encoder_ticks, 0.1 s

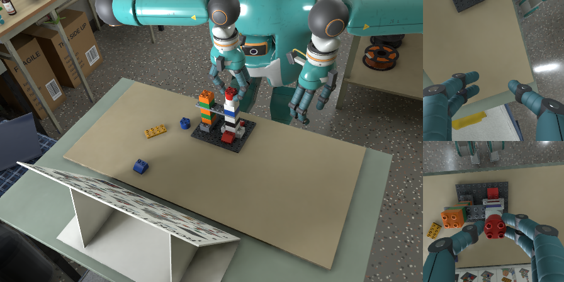R joints 129 41 -71 106 108 -93 11, 396 29 172, -1 2 -100, 10 99 1, 23, tips 0 -20 145, 12 20 146, -12 21 146. L joints 129 87 -78 116 114 -96 29, 435 248 202, 0 0 -100, -87 50 0, 43, tips 0 31 145, 12 -29 147, -12 -29 147. Torso joints 378. Base. Camera 1056 305 784, -59 -31 -75, -38 92 -8
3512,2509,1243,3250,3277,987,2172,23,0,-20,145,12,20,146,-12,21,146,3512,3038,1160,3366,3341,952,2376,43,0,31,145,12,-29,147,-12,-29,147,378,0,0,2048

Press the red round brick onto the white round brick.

3511,2508,1242,3249,3276,986,2172,26,0,-23,145,12,22,146,-12,23,146,3513,3038,1160,3365,3341,951,2376,43,0,31,145,12,-29,146,-12,-29,147,378,0,0,2048
